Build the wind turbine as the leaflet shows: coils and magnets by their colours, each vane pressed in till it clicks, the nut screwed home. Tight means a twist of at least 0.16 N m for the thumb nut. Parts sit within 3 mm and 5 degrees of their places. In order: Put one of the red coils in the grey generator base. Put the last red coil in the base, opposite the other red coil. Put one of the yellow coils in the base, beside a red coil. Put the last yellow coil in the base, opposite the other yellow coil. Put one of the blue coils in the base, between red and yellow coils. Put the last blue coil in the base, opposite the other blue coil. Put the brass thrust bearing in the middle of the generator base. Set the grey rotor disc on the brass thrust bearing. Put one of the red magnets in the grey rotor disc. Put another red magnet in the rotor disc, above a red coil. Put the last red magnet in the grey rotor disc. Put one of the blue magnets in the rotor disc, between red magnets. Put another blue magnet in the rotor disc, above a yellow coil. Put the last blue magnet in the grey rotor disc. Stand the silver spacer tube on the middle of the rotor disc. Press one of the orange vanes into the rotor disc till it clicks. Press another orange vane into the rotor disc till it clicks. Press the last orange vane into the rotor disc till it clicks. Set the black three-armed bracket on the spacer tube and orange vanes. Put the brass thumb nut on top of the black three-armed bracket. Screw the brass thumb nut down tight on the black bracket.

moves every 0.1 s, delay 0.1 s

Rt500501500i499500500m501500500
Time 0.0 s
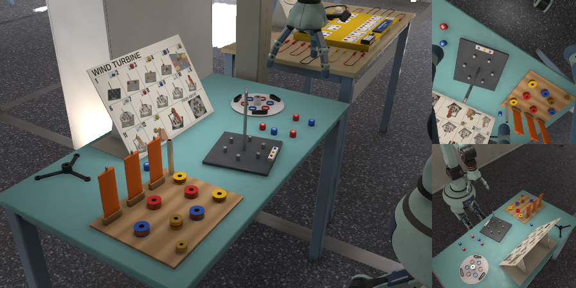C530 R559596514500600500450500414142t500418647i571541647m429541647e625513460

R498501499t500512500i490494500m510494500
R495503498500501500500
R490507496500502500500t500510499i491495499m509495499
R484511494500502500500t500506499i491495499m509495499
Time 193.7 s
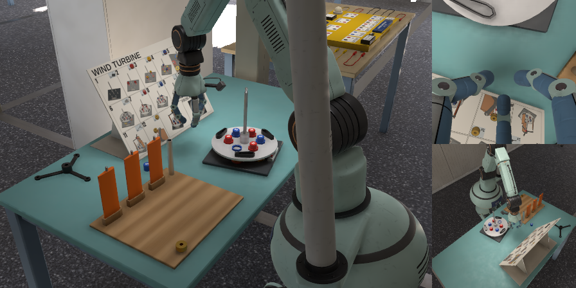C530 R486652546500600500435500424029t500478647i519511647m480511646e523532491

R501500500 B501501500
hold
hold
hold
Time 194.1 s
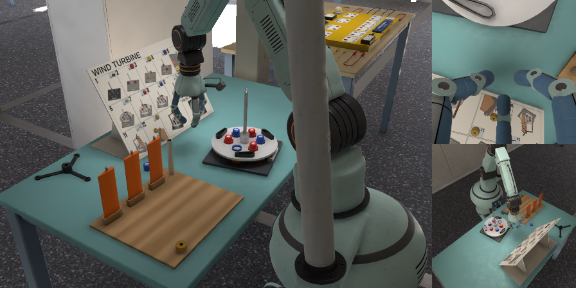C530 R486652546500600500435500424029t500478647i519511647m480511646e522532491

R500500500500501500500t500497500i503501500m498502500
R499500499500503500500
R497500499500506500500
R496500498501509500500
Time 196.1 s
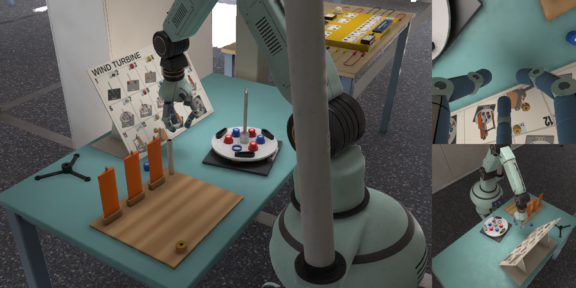C530 R476653541503600505400502509034t500475647i522512647m478513646e518533488

R494501497501516500500
R494501497501516500500
R494501497501517500500
R494501496501517500500
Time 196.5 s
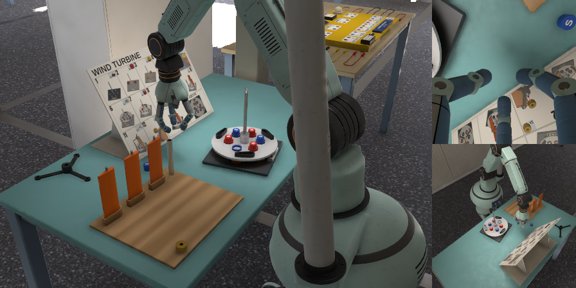C530 R474653539504600505406502533034t500475647i522512647m478513646e516534488

R494501496501516500500
R495501496501516500500
R495501496501516500500
R493501494501516500500
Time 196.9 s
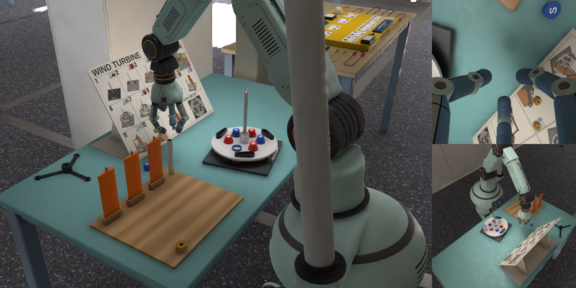C530 R472654538506600506417501556034t500475647i522512647m478513646e514535487

R486503488501516500500
R480505482500517500500
R478507478500517500500
R479508476500516500500
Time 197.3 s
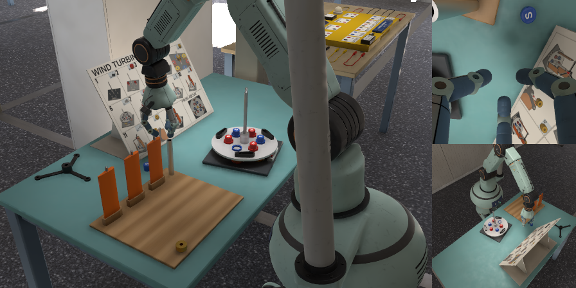C530 R466655533507600505434501575034t500475647i522512647m478513646e511536486

R481511477500514501500
R483514479500512501500
R488519485499507500500
R492522490
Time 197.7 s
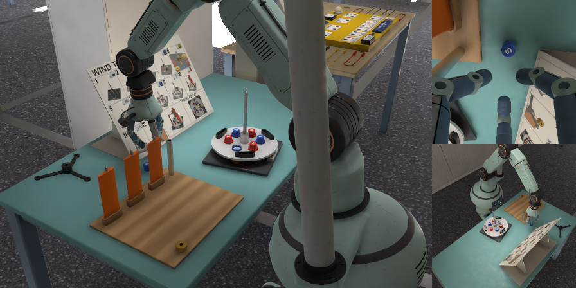C530 R458660523508600504451500587034t500475647i522512647m478513646e506539484

R496519494
R498512497
R499505499
hold
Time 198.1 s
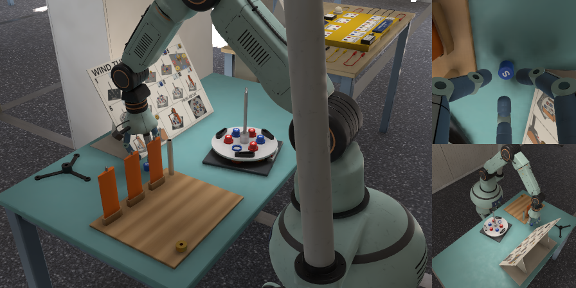C530 R455668520508600503453501588034t500475647i522512647m478513646e501543485

hold
hold
R500503500
R500505500
R500506500
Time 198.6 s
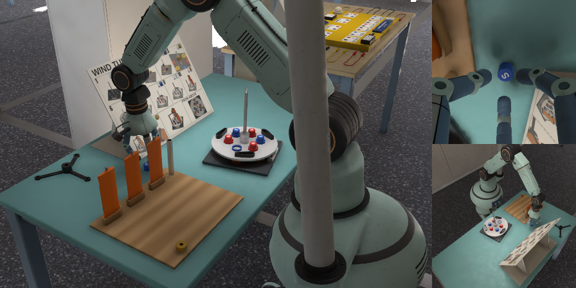C530 R455668520508600503453501588034t500475647i522512647m478513646e501544485

R500506499
R499506499
R499506500
R500506500
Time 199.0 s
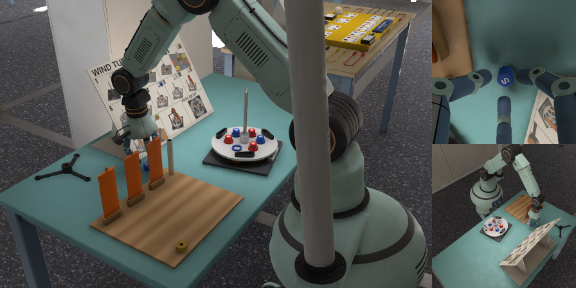C530 R455671519508600503453501588034t500475647i522512647m478513646e500545485

R500506500
R500506500
R500506500
R500504500
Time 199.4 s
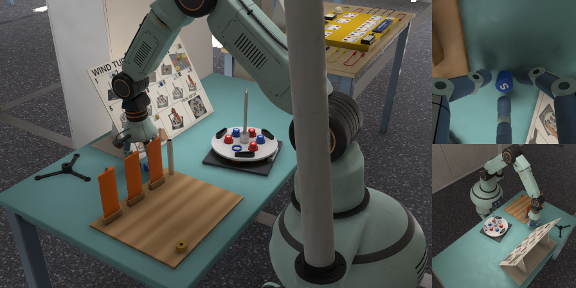C530 R455674519508600503453501588034t500475647i522512647m478513646e499547486

hold
hold
Rt500505500i495497500m504497500
hold
Rt500505500i495497500m504497500
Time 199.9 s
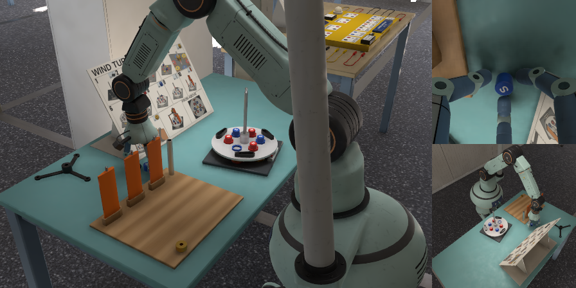C530 R455675519508600503453501588032t500476647i521512647m479512646e498547486

Rt500505500i494497500m504498500
Rt500505500i494497500m504498500
Rt500505500i494497499m504498500
Rt500502499i497498498m501499499
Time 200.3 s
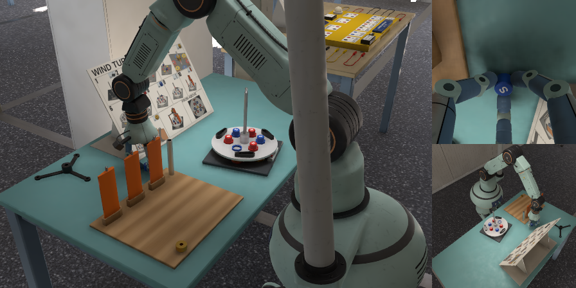C530 R455675519508600503453501588020t500482647i515509648m484509647e498547486

Rt500505497i493496496m506497497
Rt500508496i489493494m510494495
Rt500509496i488492493m512494494
Rm511494494
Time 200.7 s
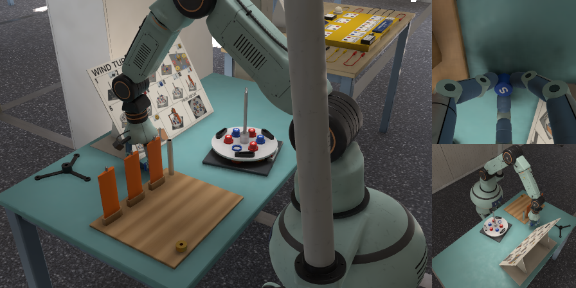C530 R455675519508600503453501588018t500483647i514508647m485509646e498547486

R500499500t500506497i491495495m507496496
R500496500
R500491500i491495496m507496497
R501482501i492495496
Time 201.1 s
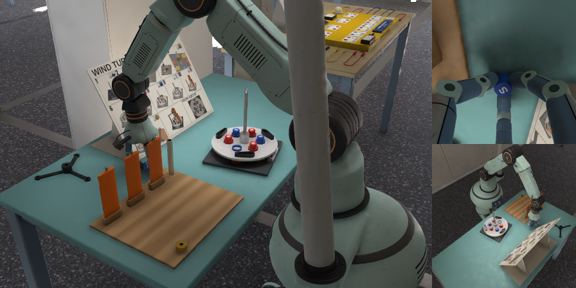C530 R455674519508600503453501588017t500483646i514508647m485509646e499547486

R502474503
R505467507
R510466513500498500500
R519475522500494500500
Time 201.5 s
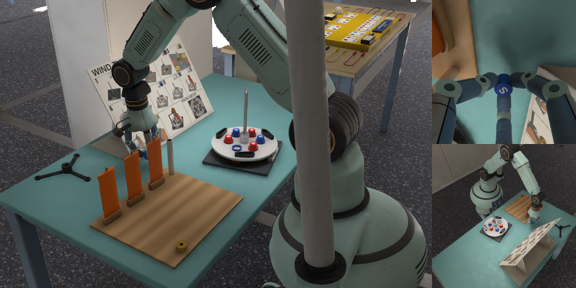C530 R456663521508600503453501588018t500483646i514508647m485509646e504541484

R527486529500492500500
R533491531500491499500
R535493526500491499500
R538495515500489500500
